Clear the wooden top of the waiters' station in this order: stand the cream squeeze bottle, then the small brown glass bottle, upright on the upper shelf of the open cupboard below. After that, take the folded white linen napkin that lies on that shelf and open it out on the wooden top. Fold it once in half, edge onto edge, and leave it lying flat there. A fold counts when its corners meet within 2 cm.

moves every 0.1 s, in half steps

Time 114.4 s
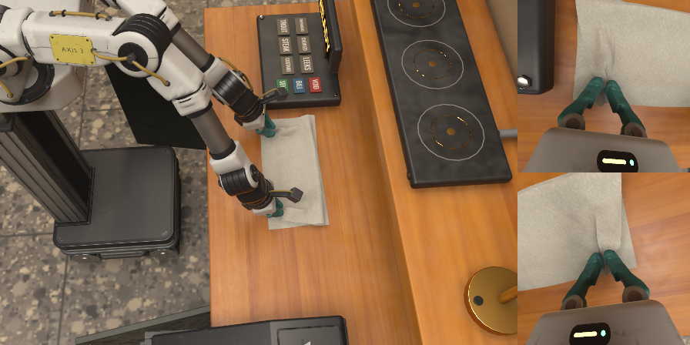C563 R513775365542591503506500400002e450670399 L509775420548587497494500400012e428683452

R499496488 L497498518
R499496488500500500533 L496498516498500501513
R499498488 L496498516
R497498488 L496498516500500500500
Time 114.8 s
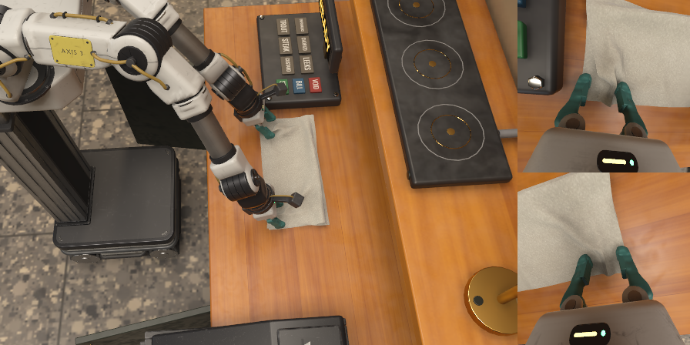C563 R513775363542591503506500400035e450671398 L509775422549587497494499400035e429681452

hold
R498498499
hold
R499494502 L499494502
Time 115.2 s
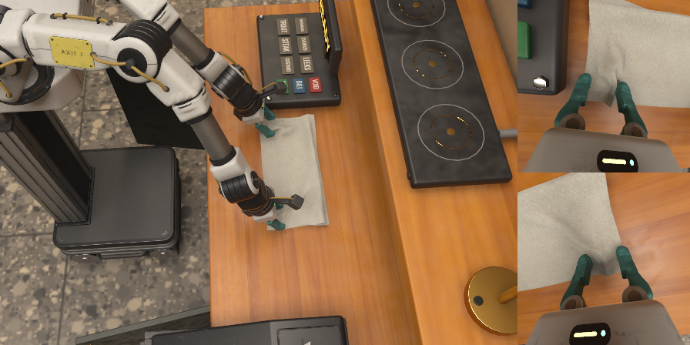C563 R513775362542591503506500400035e450671397 L509775423549587497494500400035e429680452

R497480503501500502500 L499480502
R494460502 L495460504
R484434501 L484432501
R469414501e487426520 L468414499
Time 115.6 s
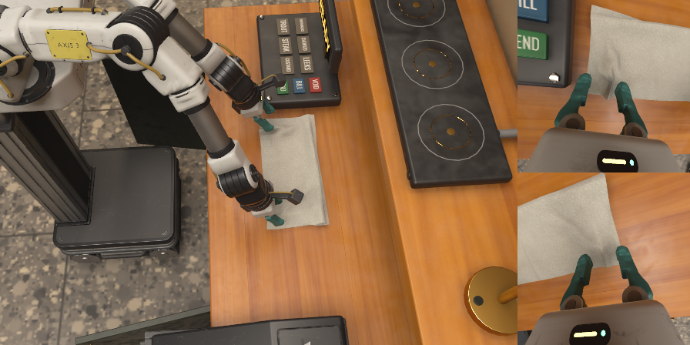C563 R512768362541591503506500400035e450665399 L508768423549587497494500400035e428672451

R448414499e480418518 L448416499
R437432500e476426511 L437432500
R454460499 L454460499
L481484499
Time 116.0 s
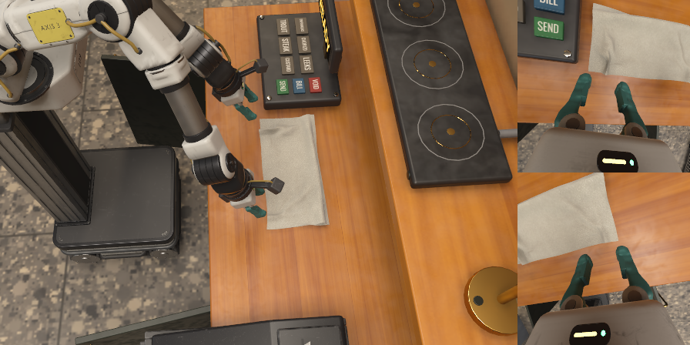C563 R502754361541591503506500400035e445650401 L497754423549587497494500400035e420656448

hold
hold
hold
R494496502 L519532492500496500487
